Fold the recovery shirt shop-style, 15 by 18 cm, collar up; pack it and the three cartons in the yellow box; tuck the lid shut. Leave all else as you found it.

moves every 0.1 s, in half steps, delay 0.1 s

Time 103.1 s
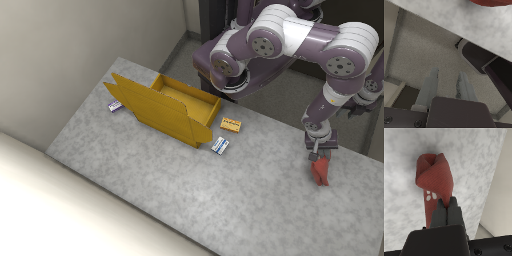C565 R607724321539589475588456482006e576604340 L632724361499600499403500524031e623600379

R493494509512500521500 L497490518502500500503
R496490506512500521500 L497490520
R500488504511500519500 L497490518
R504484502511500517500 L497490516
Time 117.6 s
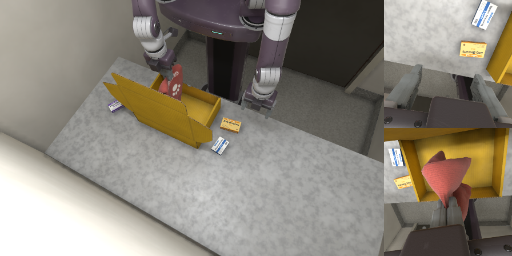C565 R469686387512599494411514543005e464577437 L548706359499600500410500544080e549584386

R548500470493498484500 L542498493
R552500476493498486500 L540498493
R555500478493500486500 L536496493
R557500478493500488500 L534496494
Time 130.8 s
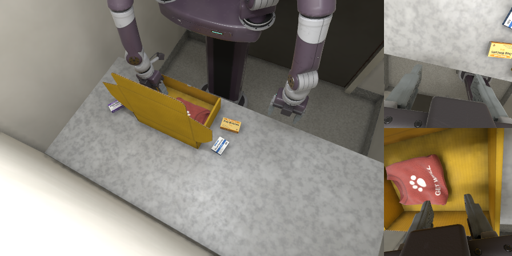C565 R452725397520597488414523546051e446602423 L570706353500600500409500542080e563586384

R507458512509500511500
R509462513507500512503
R511468511505500510500
R511474509505500508500
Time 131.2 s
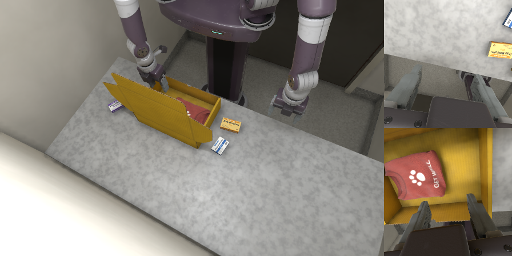C565 R453716398511599493413512547059e452592423 L570706353500600500409500542080e563586384

R506482506504500506500
R502488504
R500494504502500502500
R500498502500500500504
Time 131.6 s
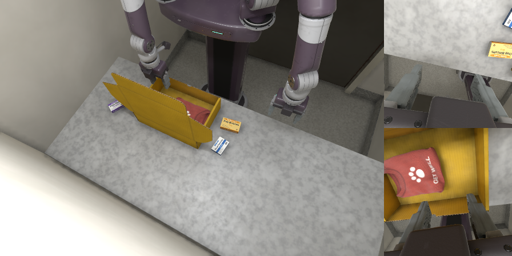C565 R455711399506600496412507547059e455588424 L570706353500600500409500542080e563586384

R500498502500500500500
hold
R498500502500500500497
R498500502
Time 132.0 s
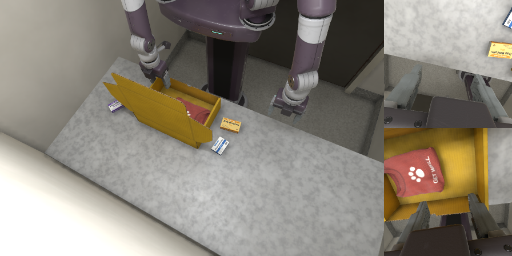C565 R455711399506600497412507547063e456588424 L570706353500600500409500542080e563586384

hold
hold
R500498504500504500500
R500498504500508500500
R500498504500514500500
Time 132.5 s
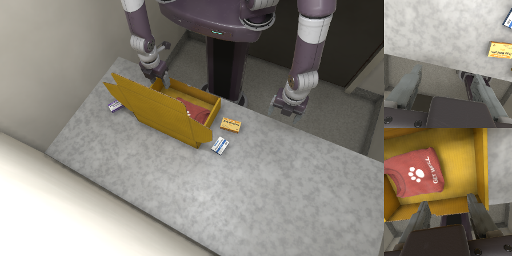C565 R455711399506600497413507548060e456588424 L570706353500600500409500542080e563586384

R500500504502520500505
R502500504502528500500
R502502502502534502500
R502504502502536502500
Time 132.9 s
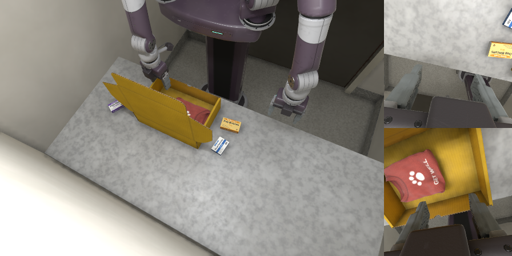C565 R455711399505600497421506561065e456588423 L570706353500600500409500542080e563586384

R502506502502536500500
R502506500502534500500
R500506500502534502500
R500508500502532502500
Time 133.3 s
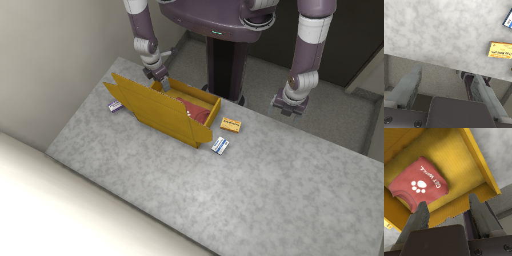C565 R456713399504600498441504581065e457589422 L570706353500600500409500542080e563586384

R502510498502532500504
R502510498500532500500
R502510498500530502500
R502512496500528502500
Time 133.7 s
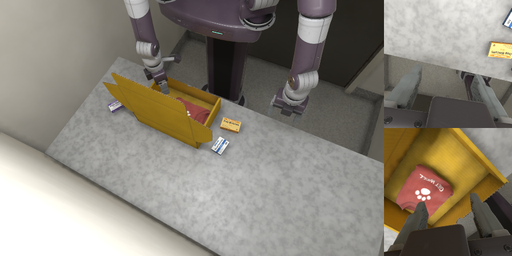C565 R456715398502600499463502593069e458591420 L570706353500600500409500542080e563586384

R504514494500528500500
R504516496500528500500
R502516496500528502500
R502518496500526502500
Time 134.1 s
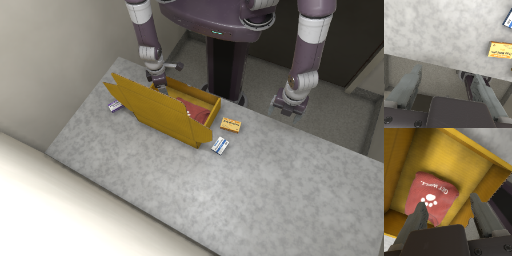C565 R457718397502600499481501598069e459594417 L570706353500600500409500542080e563586384

R504520498500524500504
R504518496500524500500
R504520496500524500500
R506520494500524500500
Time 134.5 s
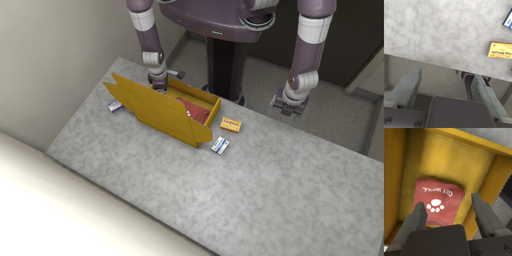C565 R458723395500600500504500600073e460599415 L570706353500600500409500542080e563586384

R506522494500524500500
R506524496500522500500
R506524496500520500500
R504524494498520500500
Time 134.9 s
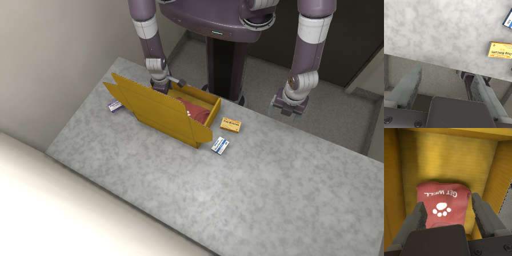C565 R459728393500600500522500598073e461604411 L570706353500600500409500542080e563586384

R504526494498520500505
R506530496500520500500
R506536496500520500500
R506544496498518500500
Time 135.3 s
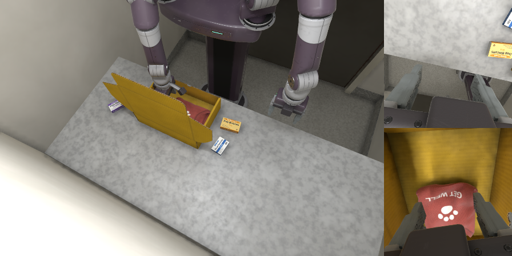C565 R461735392500600500537500593078e462610408 L570706353500600500409500542080e563586384

R508550495498516500500
R504546498
R500536500500502500507
R500530502
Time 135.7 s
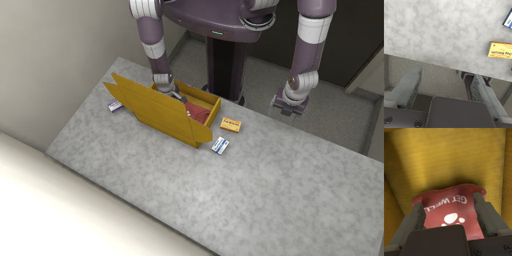C565 R462745390500600500547500588078e463620405 L570706353500600500409500542080e563586384

R500528502498500500505
R500524502
R500518502498500500503
R498512504
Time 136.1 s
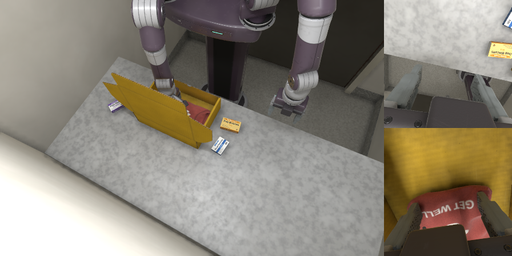C565 R462751390500600500547500588090e463626403 L570706353500600500409500542080e563586384

R498508504
hold
hold
R500498502
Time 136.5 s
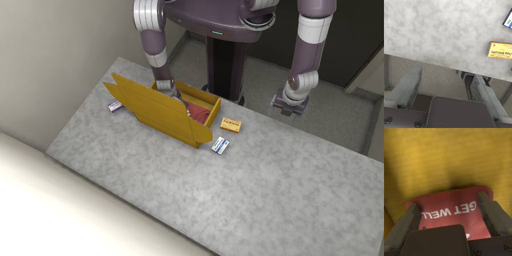C565 R462754390500600500547500588093e463628403 L570706353500600500409500542080e563586384

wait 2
R500494502
R500486502500500500497
R498472502
R498460502500500500497
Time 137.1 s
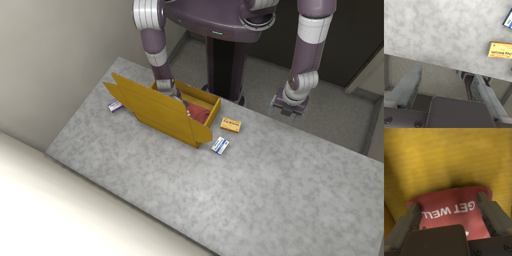C565 R462753390500600500547500588090e463626403 L570706353500600500409500542080e563586384

R498454504
R498450504500498500500
R498448504500494500500
R498450506502490500493
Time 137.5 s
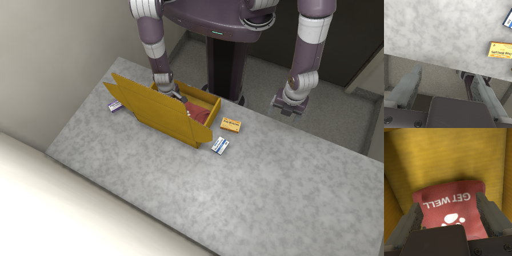C565 R462744390500600499547501588087e463617406 L570706353500600500409500542080e563586384

R497450508502488500500
R495450508500490500497
R495454510500490500500
R495460512502492500500
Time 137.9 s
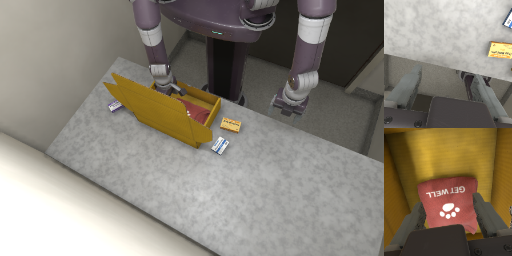C565 R461732391500600499540501592077e462607410 L570706353500600500409500542080e563586384

R495470510502494500500
R497482508500496500500
R498490504
R498496502500500500503
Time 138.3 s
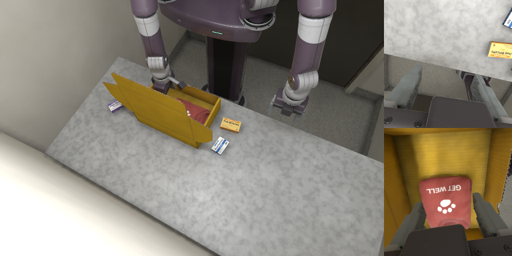C565 R461725393500600500535500594077e462601413 L570706353500600500409500542080e563586384

hold
R500500502500500500495
hold
hold
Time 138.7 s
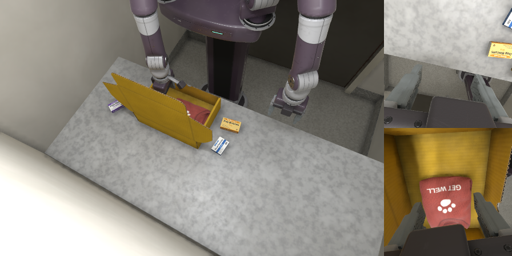C565 R461725393500600500535500594078e462601413 L570706353500600500409500542080e563586384

hold
R494498506500498500500 L496498504
R489496509500496500500 L492498503
R479496512500494500500 L486500503500502500500
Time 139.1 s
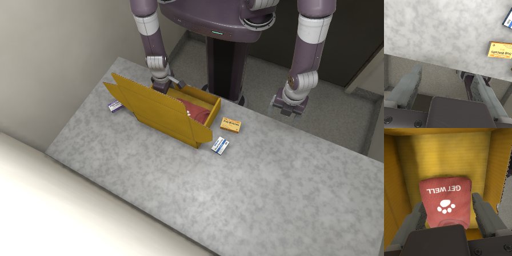C565 R460725393500600500534500594075e462601413 L569706353500600500409500542080e563586384

R471494516500492500503 L480502503498502502503
R461492521500488500500 L472502504498504502500
R450490526500486500495 L466504504498504500494
R442492528500484500500 L460508505498504502500
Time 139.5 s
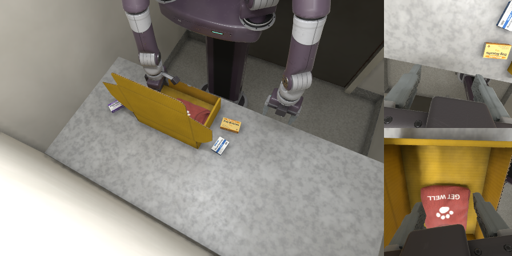C565 R453724397500600500527500596078e457599415 L565707353499600499410500544082e560586384

R438494529500480500495 L456512503496506502500
R434494529500478500500 L454514501496506502500
R430496529500480500500 L454516499498506502500
R430498529502480500500 L452518499498506502500
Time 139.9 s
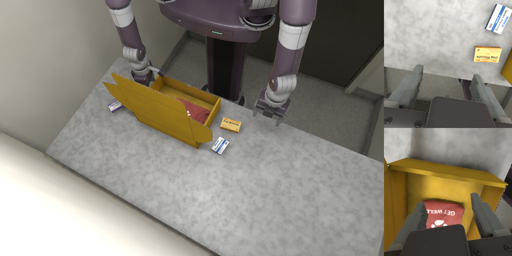C565 R441723402500600500514500599071e446598419 L556710354498600497412500548077e555588382

R432498527502478500500 L450520500496504502497
R430500525500476502500 L450522498496504504500
R425504523500476502497 L450524496494506504500
R421512520500474502507 L448528496494504504500
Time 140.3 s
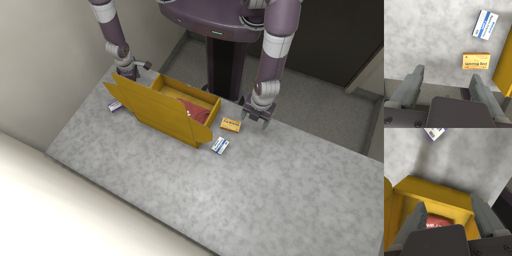C565 R424723408501600500494500600070e434598424 L544715353497600495414499551074e548592379

R417520514500474502500 L444532496494504504497
R416524508500474500500 L443536494494504504500
R420526506500474500500 L447538494494504502500
R432530501500474502500 L453540491494504504500
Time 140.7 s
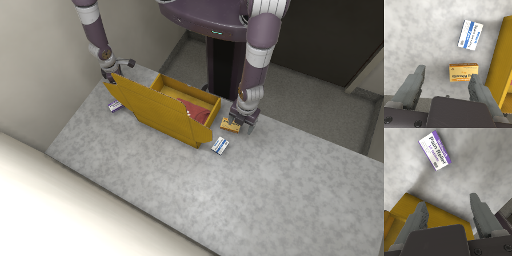C565 R406727410501600500475500597068e422603428 L532724351494599492416500554071e540599377

R443532494500474502503 L457542491494504504500
R459534487500478502500 L459542491494504504500
R471540484498482502495 L463544493496504504503
R479546483498484502500 L470544494496502502500
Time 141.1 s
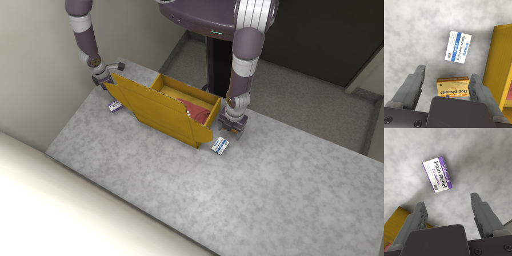C565 R394735408501600501458500591071e414613429 L522734350492599489418500557071e534609377

R483546483500488502500 L476542496496502502494
R487540483500490502500 L482534495496502502500
R491532485498492502500 L490526497
R497522490 L494518498498500502500
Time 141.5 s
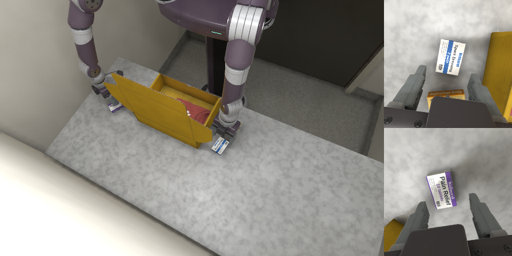C565 R390745405501600501449500586066e412624426 L517743348491599487418500558068e530619378

R500512496500498500500 L498512500
R500504498
L502500502
hold
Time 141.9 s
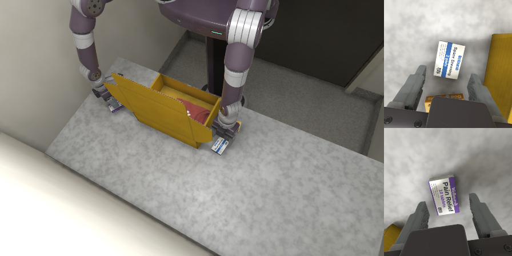C565 R390748403501600501448500585066e411628425 L516745348490599486418500558068e530622378

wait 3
R504498502 L502500500
hold
hold
L502498502
hold
hold
R502502500 L502504502
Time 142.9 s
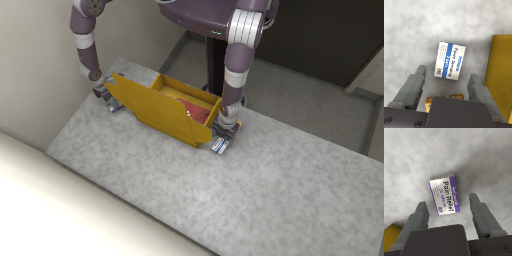C565 R390748403501600501448500585066e412628425 L516745348490599486418500558068e530623378

R502508500 L500510500
R502514500 L500516500
R502520498 L500522500
R504524496 L498526500
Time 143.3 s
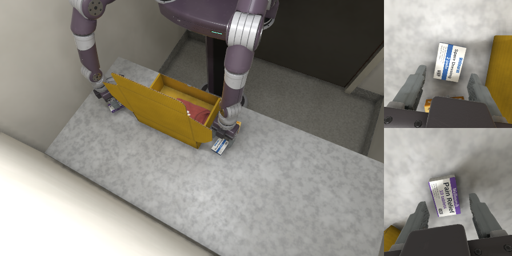C565 R390750403501600501448500585066e411630425 L516747348490599486418500558068e530625378

R504524498498502502500 L498528502
R502522498 L498528502
R504520500 L498526500
R502514500500500500500 L500518500
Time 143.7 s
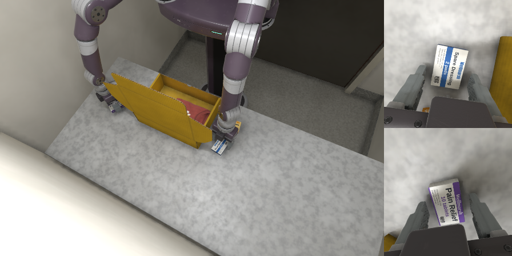C565 R391755402500600500449500586066e411635424 L516754347490599487418500558068e529631377

R502508500 L502510500
R500502500 L502504502
hold
hold
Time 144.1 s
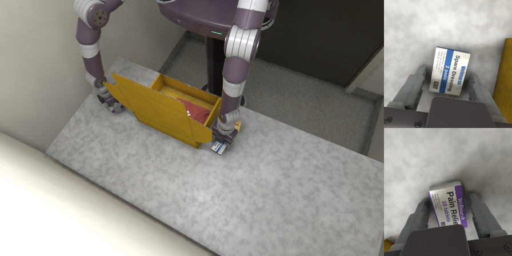C565 R391758402500600500449500586066e412638424 L515757347490599486418500558068e529635377

R502498502500500500497 L500498502500502500497
hold
R502498500500500500497 L502500502500500502497
R502498502500500500497 L502498502498498502497
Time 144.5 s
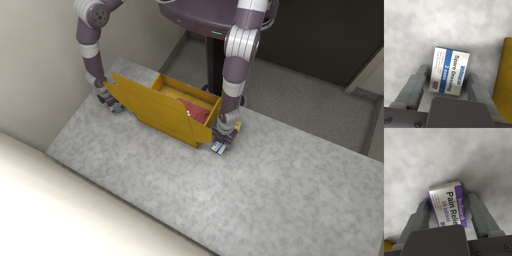C565 R391758402500600500449500586063e412638424 L515757347490599486419500558065e529635377

R502498502500500500497 L502498500498500500497
R500498502498500500497 L502498502500500500497
R500498502498500500497 L502498502500500500497
R500498502500500500497 L500498502500500500497
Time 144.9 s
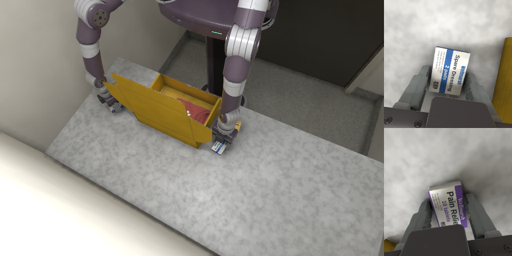C565 R391758402500600500449500586057e411638424 L515757347490598486419500558059e529635378

R502498502500500500497 L500498502500500500497
R502498500500500500497 L502498502500500500497
R502498500500500500497 L502498502500500500497
R502498502500500500497 L502500502500500500497
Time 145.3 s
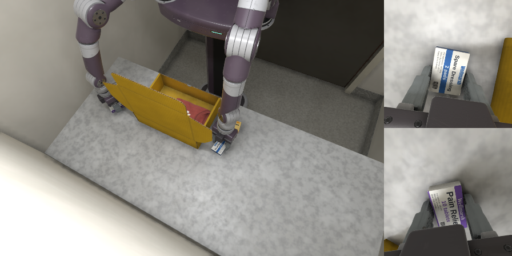C565 R391758402500600500449500586051e411638424 L515757347490599486419500558053e529635378

R500498502500500500497 L502500502500500500497
R500498502500500500497 L502498502500500500497
R502498502500500500497
R502498502500500500497 L500498502500500500497
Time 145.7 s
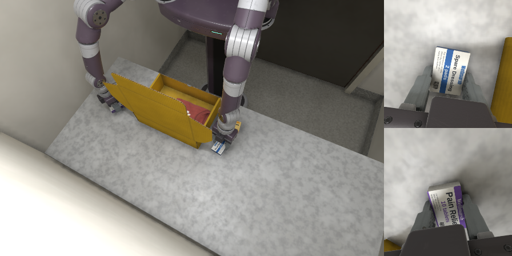C565 R391758402501600500449500586045e411638424 L515757347490599486419500558050e529635377

hold
R500498502500500502497
hold
R502498502500500500500
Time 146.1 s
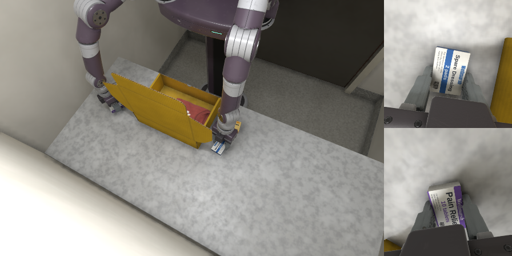C565 R391758402500600500449500586044e411637424 L515757347490599486419500558049e529635377

hold
hold
R500494502 L502496502
R500490502 L502492502
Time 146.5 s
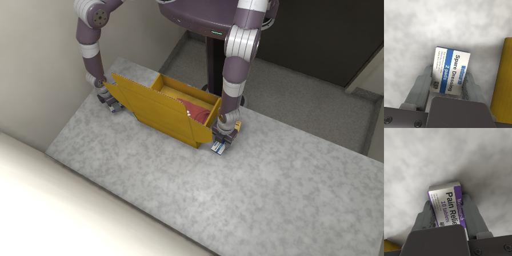C565 R391758402500600500449500586044e412637424 L515757347490599486419500558049e529635377

R498482504 L502488502
R498476506 L504482504
R499468508 L504476504
R499462510 L504474506
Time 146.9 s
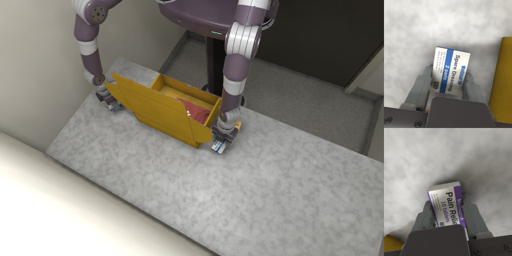C565 R390754403500600500449500586044e411634424 L516754347490599486419500558049e529632377

R505456514500504500500 L506472506
R511452515500508500500 L506468506
R519446519500514500500 L506466506
R526444522500518498500 L507466510
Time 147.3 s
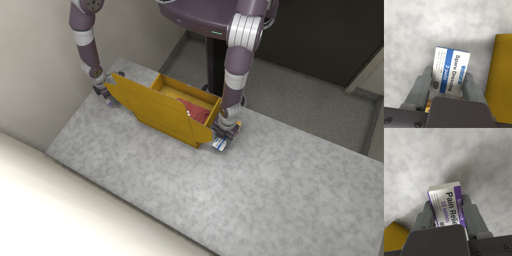C565 R391744405500600500453500588044e412625426 L516748348490599486419500558049e530626378

R534444526502520498500 L507468512
R540448527502522500500 L507468510
R542458523500522500500 L507470508
R541468517500522498500 L507474508
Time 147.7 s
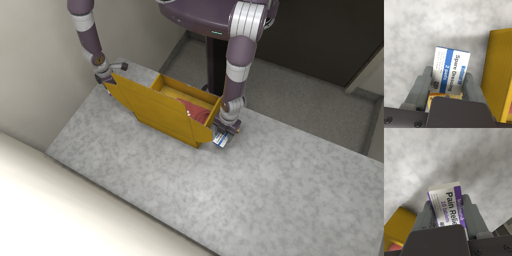C565 R399733411499600500467500594044e416611429 L518740350490599486419500558049e531619380

R543476509502524498500 L505476508500498500500
R546480503502526500500 L503478508
R552482498500528500500 L502478506500498500500
R558484492500528498500 L504480506500498500500
